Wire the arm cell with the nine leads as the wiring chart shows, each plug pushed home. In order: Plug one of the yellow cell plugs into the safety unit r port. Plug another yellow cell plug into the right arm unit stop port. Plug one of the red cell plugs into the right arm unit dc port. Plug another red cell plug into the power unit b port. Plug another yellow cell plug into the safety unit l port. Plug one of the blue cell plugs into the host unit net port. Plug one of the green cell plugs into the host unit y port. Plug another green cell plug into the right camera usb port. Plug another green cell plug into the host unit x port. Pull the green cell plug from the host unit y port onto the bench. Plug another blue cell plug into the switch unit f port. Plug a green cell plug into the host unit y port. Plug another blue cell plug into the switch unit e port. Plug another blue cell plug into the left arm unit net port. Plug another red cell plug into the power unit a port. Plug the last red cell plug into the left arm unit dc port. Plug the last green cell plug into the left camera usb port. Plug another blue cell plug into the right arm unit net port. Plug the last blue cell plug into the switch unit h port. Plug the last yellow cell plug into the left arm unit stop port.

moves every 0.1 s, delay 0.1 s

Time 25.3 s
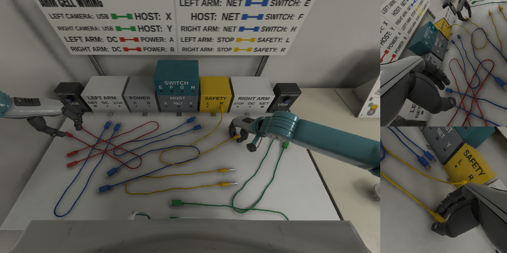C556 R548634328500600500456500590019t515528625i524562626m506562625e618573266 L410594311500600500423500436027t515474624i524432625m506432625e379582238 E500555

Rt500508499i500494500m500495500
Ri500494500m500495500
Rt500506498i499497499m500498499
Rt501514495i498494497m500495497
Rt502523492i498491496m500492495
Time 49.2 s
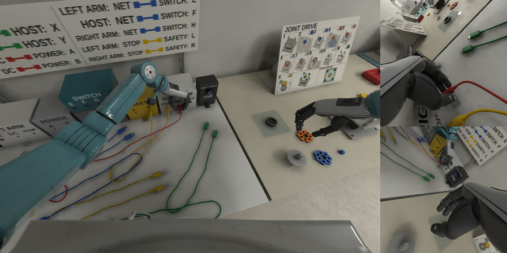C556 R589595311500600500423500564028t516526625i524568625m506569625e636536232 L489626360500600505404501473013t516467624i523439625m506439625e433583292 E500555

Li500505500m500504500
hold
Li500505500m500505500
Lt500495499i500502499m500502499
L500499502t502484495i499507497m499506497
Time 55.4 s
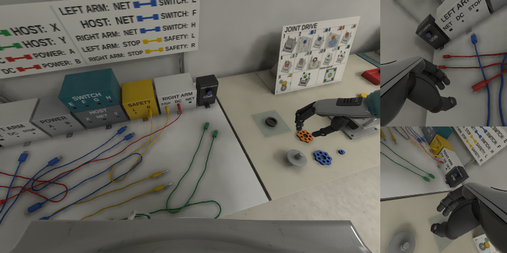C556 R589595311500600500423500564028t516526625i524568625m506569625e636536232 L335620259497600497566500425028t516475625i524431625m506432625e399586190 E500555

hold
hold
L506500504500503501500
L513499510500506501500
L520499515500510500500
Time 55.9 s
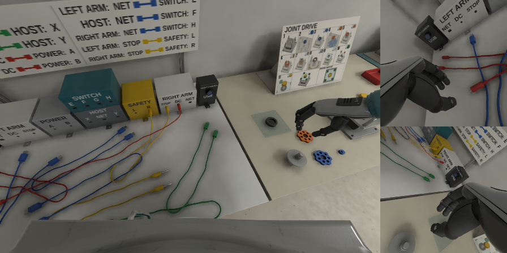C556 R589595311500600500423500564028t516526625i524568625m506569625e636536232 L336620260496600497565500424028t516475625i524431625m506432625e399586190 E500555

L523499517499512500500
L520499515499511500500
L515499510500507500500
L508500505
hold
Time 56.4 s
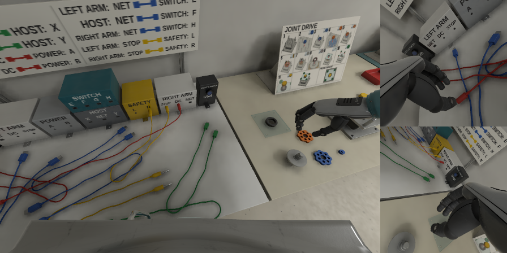C556 R589595311500600500423500564028t516526625i524568625m506569625e636536232 L346620267495600497551500414028t516475625i524431625m506432625e399586189 E500555

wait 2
L500500500500501500500
L500502500t500499500i500501500
L498515499502501497500t500494499i500502499m500502499
L497529499503501495500t500498500i500502500m500502500
L498530499502501496500t500496499i500502500m500502500
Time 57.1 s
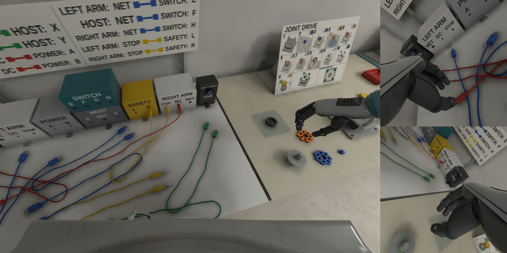C556 R589595311500600500423500564028t516526625i524568625m506569625e636536232 L346624267498600499550500413024t516472624i524433625m506432625e400587190 E500555

L500524500t499502500i500500501
L501518500
L500513500t499499500i500503500m500502500
L500507499t500496500i500507499m500505500
L500503499
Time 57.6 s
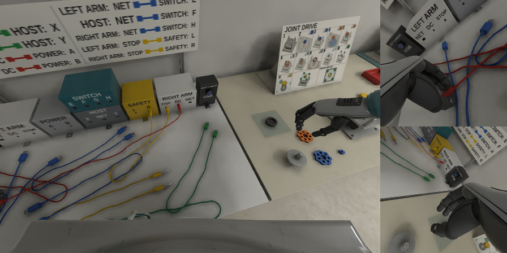C556 R589595311500600500423500564028t516526625i524568625m506569625e636536232 L346634267500600500549500413023t515472624i524434626m506434625e402590191 E500555

Lt500496500i500506500m500505500
Li500504500m500505500
Lt500496500i500504500m500505500
Lt500496500i500505500m500505500
Lt500499500i500501500m500502500
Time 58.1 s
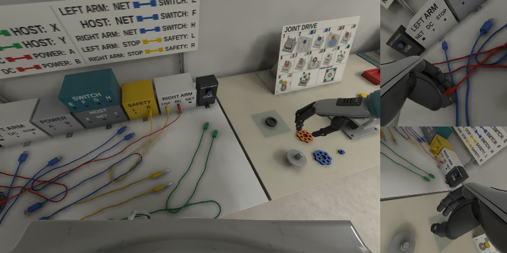C556 R589595311500600500423500564028t516526625i524568625m506569625e636536232 L346634267500600500549500413012t515469624i524442625m506442625e402590191 E500555

Lt501492497i499503498m500503498
Lt502483494i498506497m500506496
Lt502477491i498510496m500509495
L500501500
L500493500t502479493
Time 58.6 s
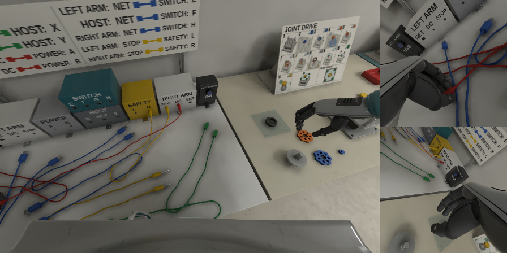C556 R589595311500600500423500564028t516526625i524568625m506569625e636536232 L346634267500600500549500413009t515467624i523443625m507443625e402590191 E500555

L500484501500501500500
L502473503501507500500
L506466507500514500500
L512466516500521501500
L518471525500526501500
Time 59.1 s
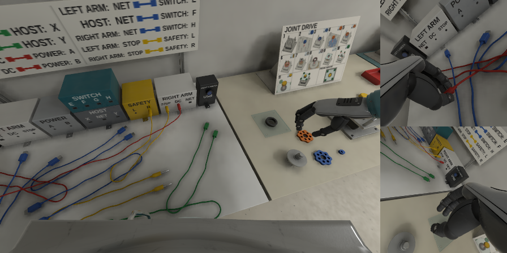C556 R589595311500600500423500564028t516526625i524568625m506569625e636536232 L347624269500600500540500408008t515466624i524443625m507443625e398585190 E500555

L522480530500529500500
L525489533500531500500
L525497533500532501500
L524500532500532501500
L523500532500532500500
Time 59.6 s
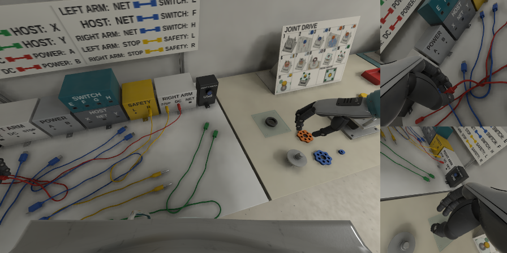C556 R589595311500600500423500564028t516526625i524568625m506569625e636536232 L359615284498600500487500401008t515466624i524443625m507443625e385578198 E500555

L523500532500532500500
L524500532501532501500
L524500532501532501500
L524501534501532500500
L523502535501531500500
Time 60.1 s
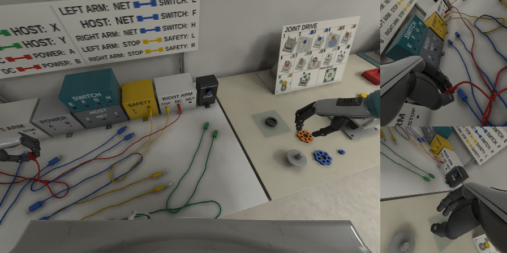C556 R589595311500600500423500564028t516526625i524568625m506569625e636536232 L371615301497600502433500425008t515466624i524443625m507443625e374572217 E500555

L519504532501527500500
L515507529501522500500
L513510528501519500500
L509513529501516500500
L506516528501513500500
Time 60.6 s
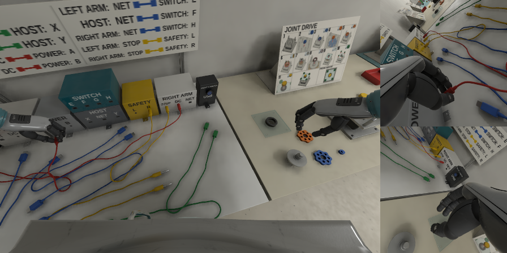C556 R589595311500600500423500564028t516526625i524568625m506569625e636536232 L381618318498600504407500464008t515466624i524443625m507443625e371567242 E500555

L503516521
L500512513
L499506506
hold
hold
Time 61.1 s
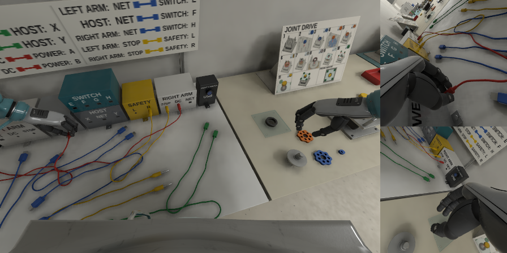C556 R589595311500600500423500564028t516526625i524568625m506569625e636536232 L382625327499600505403500475008t515466624i524443625m507443625e377573256 E500555

hold
hold
L499500500
hold
L499500500
hold
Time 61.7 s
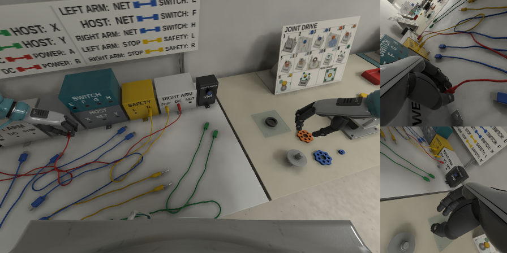C556 R589595311500600500423500564028t516526625i524568625m506569625e636536232 L382625327499600505403500475008t515466624i524443625m507443625e377573256 E500555

hold
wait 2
L499500504
L498500507
L498500508
L498499507
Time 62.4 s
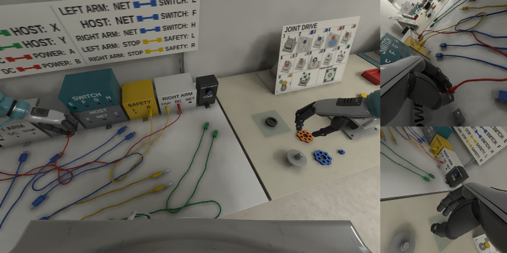C556 R589595311500600500423500564028t516526625i524568625m506569625e636536232 L381625329499600505403500475008t515466624i524443625m507443625e378573257 E500555

L499500506
L499500505
L499500504
L499500503
hold
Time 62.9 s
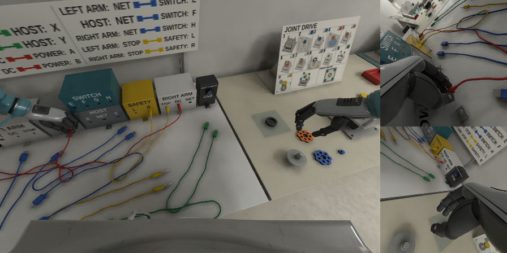C556 R589595311500600500423500564028t516526625i524568625m506569625e636536232 L381625332499600505403500475008t516466624i524443625m507443625e380573261 E500555

hold
Lt502477490i498511495m498512494
L499500503t501481493i498509497m498510496
L499500502t500493498i499503499m499503499
L500499500t500501500i500499500m501500500
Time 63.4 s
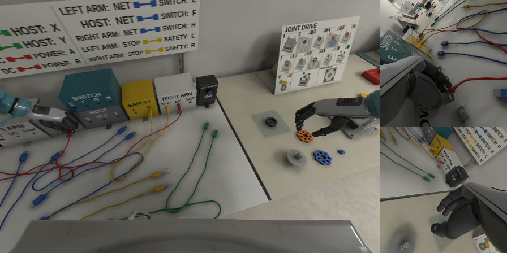C556 R589595311500600500423500564028t516526625i524568625m506569625e636536232 L381625332499600504403500475008t516466624i524442625m506443625e380573262 E500555

L500500500t500502500m501499500
L499501500t500502500i500498500m501498500
L499502499t500502500i500498500m500497500
L499503499t499500500i500503500m499501500
Li500505500m499501500
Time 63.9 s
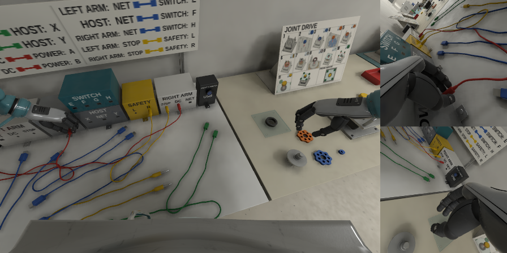C556 R589595311500600500423500564028t516526625i524568625m506569625e636536232 L380626331499600505403500475014t516469624i524440625m507440625e380573261 E500555

Lt499500500m499501500
L500499501500499501500t500495499i499502499m499503499
L499498502t501483495i498506497m499508496
L499498502500500500500t502473490i497511495m499512494
Lt502472488i497513494m499513493
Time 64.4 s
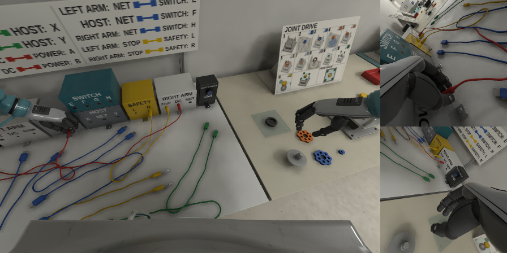C556 R589595311500600500423500564028t516526625i524568625m506569625e636536232 L380626332498600505403499474009t516467624i524443625m506442625e380573261 E500555

Lt502473489i497514494m499514493
Lt502474489
Lt502472487i498516493m500515492
L499499505501501500500t503470486i498517493m500516492
L499498508501502500500i497517493
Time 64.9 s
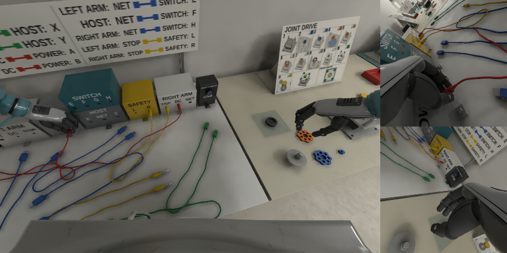C556 R589595311500600500423500564028t516526625i524568625m506569625e636536232 L380626332499600504403500475008t517465624i525443625m506442625e380573262 E500555

L499498510501502500500t502470486
L499499511501502500500
L498499509501503500500
L498498507501504500500
L499498507501503500500
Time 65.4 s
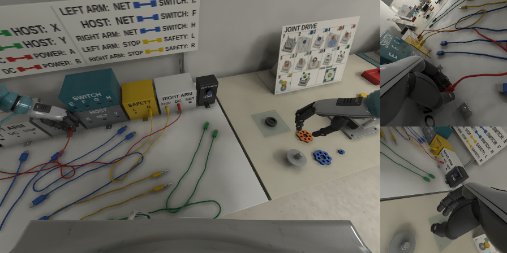C555 R589595311500600500423500564028t516526625i524568625m506569625e636536233 L380626334499600504402500480007t518465623i524442626m505443625e382572267 E500555

Lt499471487i496519492
L499498506
hold
L499498506t498471487
L500499501
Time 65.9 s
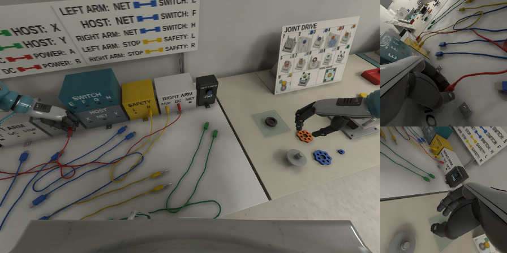C555 R589595311500600500423500564028t516526625i524568625m506569625e636536233 L380626334499600504402500483007t519464623i520442625m505443625e382571268 E500555

L501499496t497471487
L502499496
Lt498478490i500516493m500512494
L501499500500500500500t500492497i501505498m500504498
L501498500t501500500i500499500m500499500
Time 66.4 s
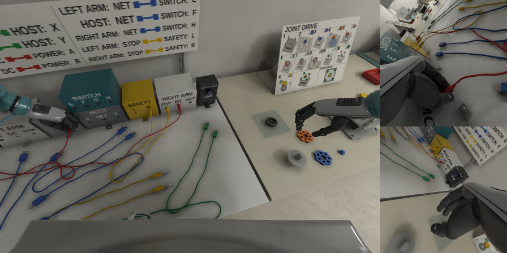C556 R590595311500600500423500564028t516526625i524568625m506569625e636536232 L380626332499600505402500482008t516466624i520443625m504443625e381572264 E500555

L503488496t501500500i500498500m500498500
L508478491500501500500t501500500i499497500m500498500
L521474484500505500500t501501499i499497500m500497500
L535476478500510500500t500507500i501492500m501492500
L547485474500517500500t499507500i503492500m501491500
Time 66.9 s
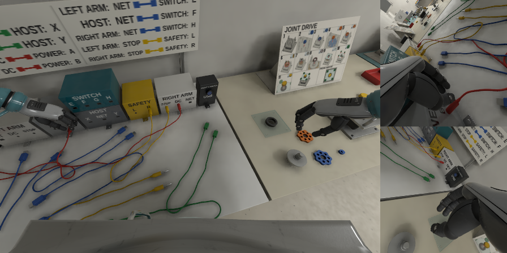C556 R589595311500600500423500564028t516526625i524568625m506569625e636536232 L389616326498600506401499489015t517469623i520438625m505439625e377571256 E500555

L556493472500523499500
L560497472499528499500i503497500m501497500
L562498474499531499500
L562499474499532499500t499501501
L562499474499533499500e514509520
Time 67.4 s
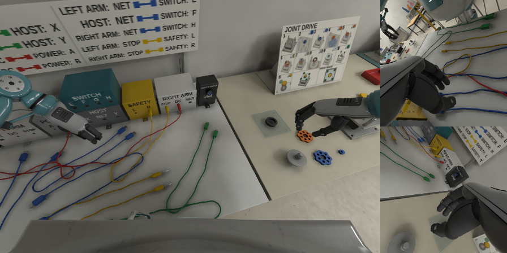C556 R589595311500600500423500564028t516526625i524568625m506569625e636536232 L417613313501600505406499533027t516474624i524432625m506432625e378574254 E500555

L562499473499533499500e514504525
L562500473499533499500e517502529
L562502473500532499500e522503533
L560504473500529499500e527503535
L554509476499524499500e531508530
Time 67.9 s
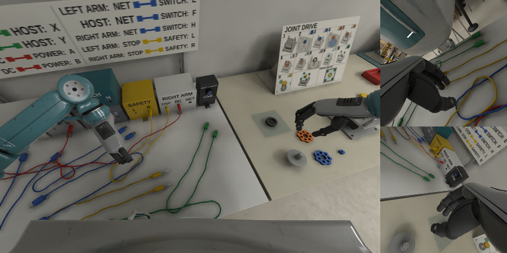C556 R589595311500600500423500564028t516526625i524568625m506569625e636535232 L449613298503600504440499580028t515475625i524432625m506432625e387577268 E500555

L546512480499519499500e531509524
L535513484500513499500e523505518
L524512489500509500500e516504511
L512508494
hold
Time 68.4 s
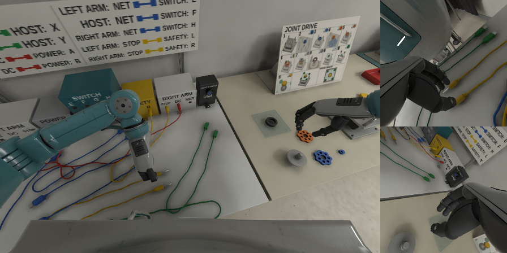C556 R589595311500600500423500564028t516526625i524568625m506569625e636536232 L469619289504600502464500593028t515475625i524432625m506432625e400580279 E500555

hold
hold
L502515501500501502500t500498499
L504530502499501504500t500493499i500502500m500502500
L503531502t500498500i500500501m500500501
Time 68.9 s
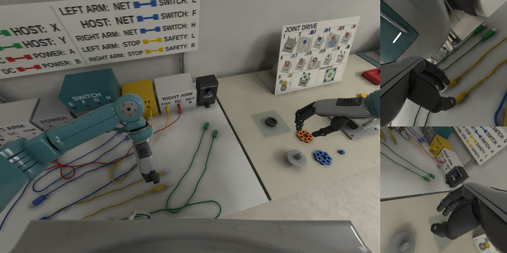C556 R589595311500600500423500564028t516526625i524568625m506569625e636536232 L470624289502600501465500594027t515474624i524432625m506432625e402582280 E500555

L501524501t500494499i500502500m500502500
L500518499t500503500i500501500m501500500
L500513500t500499501i500504500m500503500
L500507500t500498501i500505500m500505500
Li500505500
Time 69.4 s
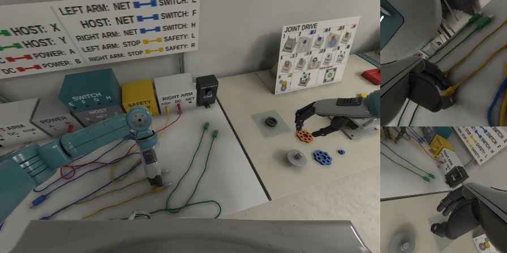C556 R589595311500600500423500564028t516526625i524568625m506569625e636536232 L470634290501600500465500594021t515471624i524434626m507434625e405586278 E500555

Lt500494500i500507500m500505500
Lt499494500i500506500m500505500
Lt499494500i500506500m500505500
Lt499492499i500507499m500505500
Lt500495498i500502499m500501499
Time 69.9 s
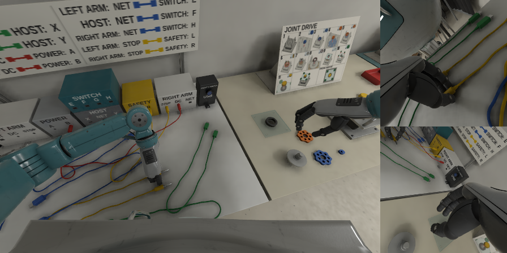C556 R589595311500600500423500564028t516526625i524568625m506569625e636536232 L470634290500600501465499594011t516468626i524443626m506442626e405586278 E500555

Lt500486496i499505498m500504498
Lt501478492i498508497m499507496
Lt502473490i497511496m499510495
L500502499
L500492499
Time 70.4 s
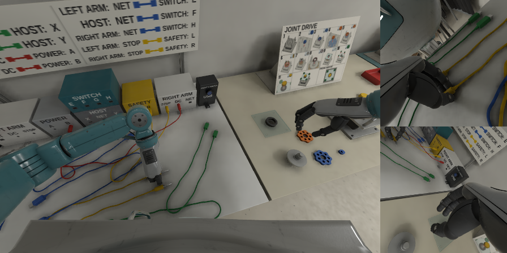C556 R589595311500600500423500564028t516526625i524568625m506569625e636536232 L470634290500600501465499594008t515466625i524443625m506443625e405586278 E500555

L500480501500498500500
L497469506502489501500i498512495
L494464511503481502500
L489468520504475503500
L486476528505471504500
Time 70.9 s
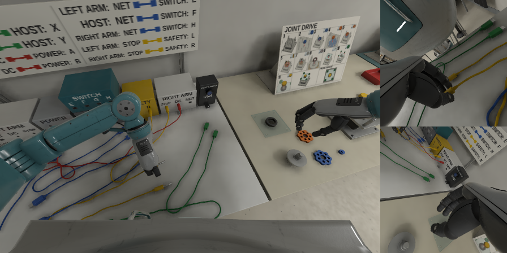C556 R589595311500600500423500564028t516526625i524568625m506569625e636536232 L468621293498600504448495585008t515466625i524443625m506443625e401582279 E500555

L485486532506469505500
L485494532505469505500
L484498531504470505500
L484500532504470506500
L484501533503470507500
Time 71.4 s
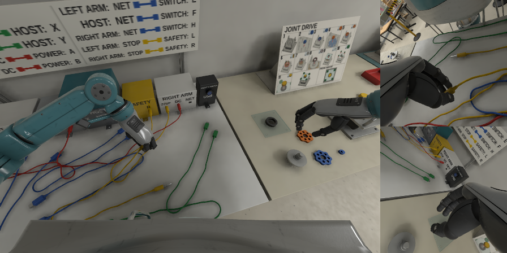C556 R589595311500600500423500564028t516526625i524568625m506569625e636536232 L459616310484598508411482543008t515466625i524443625m506443625e393576277 E500555

L485502533503470507500
L484505536502470507500
L484508538501470507500
L485513538500474507500
L487517535500479506500
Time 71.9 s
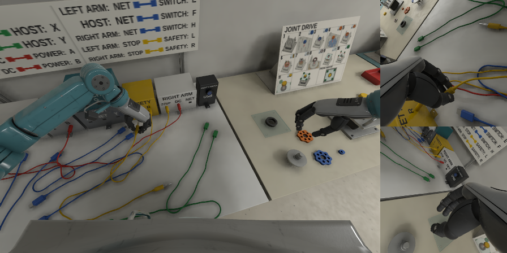C556 R589595311500600500423500564028t516526625i524568625m506569625e636536232 L450618329470595497405469490008t515466625i524443625m506443625e394574279 E500555

L492519527501487503500
L495517518
L497511509
hold
hold
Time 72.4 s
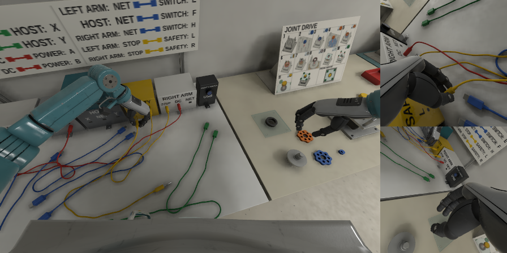C556 R589595311500600500423500564028t516526625i524568625m506569625e636536232 L447626340467594493409466475008t515466625i524443625m506443625e399576282 E500555

hold
L500498502498499500500
L499496504497498500500
L499496505
L499498504
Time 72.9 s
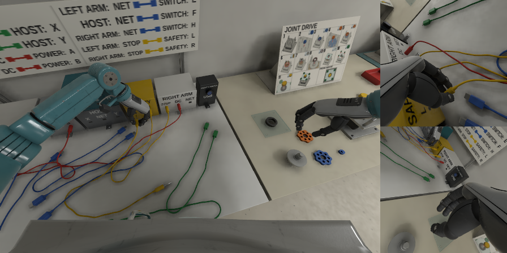C556 R589595311500600500423500564028t516526625i524568625m506569625e636536232 L446625341467594490410465474008t515466625i524443625m506443625e400575283 E500555

L499500504t504475491
L499500506
L499500507
L498500506
hold
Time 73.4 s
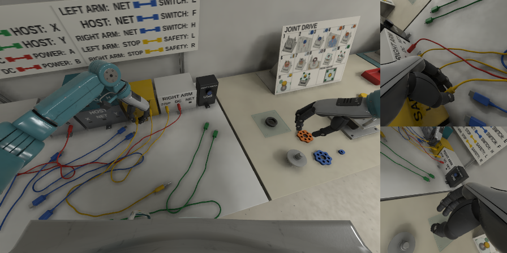C556 R589595311500600500423500564028t516526625i524568625m506569625e636536232 L446625343467594490410465474008t516466625i524443625m506443625e401574285 E500555

hold
hold
hold
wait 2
L499500504
L498500506t503479492i498510496m500509496
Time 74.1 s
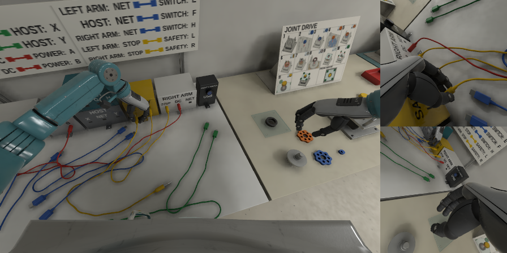C556 R589595311500600500423500564028t516526625i524568625m506569625e636536232 L445625344467594490410465474008t516466625i524443625m506443625e402574285 E500555

L499500505t501493498i499504499m500503499
Lt500501500i500499500m500499500
Lt500501500i500499500
Lt500501500i500498500m500498500
Lt500502500i500498500m500498500
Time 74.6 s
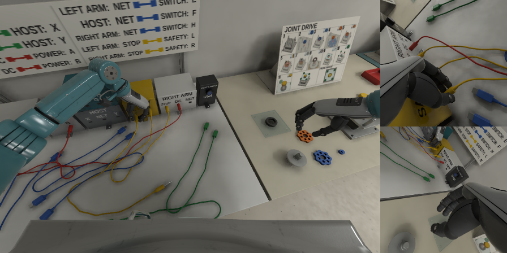C556 R589595311500600500423500564028t516526625i524568625m506569625e636536232 L445625346467594490410465474012t516468625i524441626m506441625e403574286 E500555

Lt499505500i500494500m500494500
Lt499505499i500494500m500494500
hold
Lt500501499
hold
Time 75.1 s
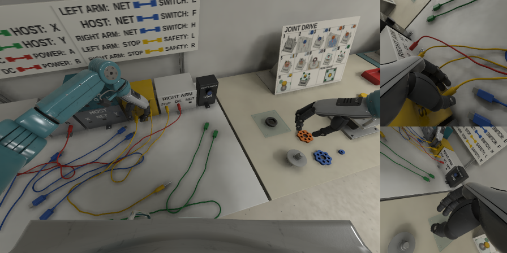C556 R589595311500600500423500564028t516526625i524568625m506569625e636536232 L445625346467594490410465474023t515473625i524435626m506435625e403574286 E500555

hold
hold
L500502498502502501500
L500505496505504501500t500497500i500504500m500503500
L500504497504503501500t500495500i500506500m500505500
Li500507499m500505500
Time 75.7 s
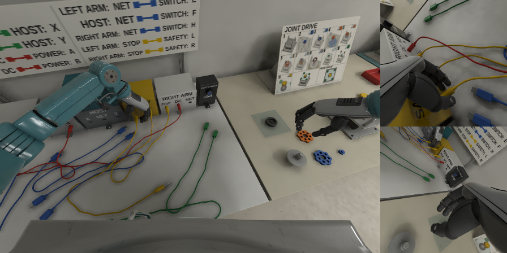C556 R589595311500600500423500564028t516526625i524568625m506569625e636536232 L445626345466594495409465476020t515471624i524436626m506436625e401575285 E500555

L500500500t500496500i500507499m500505500
Lt500496500i500506500m500505500
Lt500501500i499500500m500505500
Li499499500m500505500
L500500501t500493498i499505498m500502498
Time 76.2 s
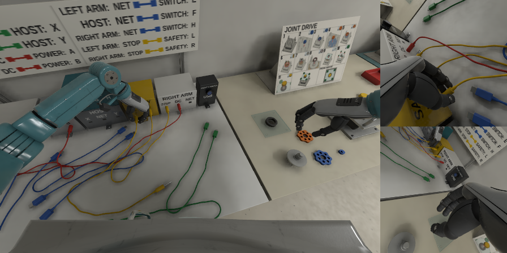C556 R589595311500600500423500564028t516526625i524568625m506569625e636536232 L445626345465594496409465476012t515469625i524442626m507443626e401575285 E500555

L499499502t501480494i498510497m499506496
L499499502t503471489i497515495m499511494
Lt503469487i497515494m499513493
Lt503471487i497516493
Lt503471488
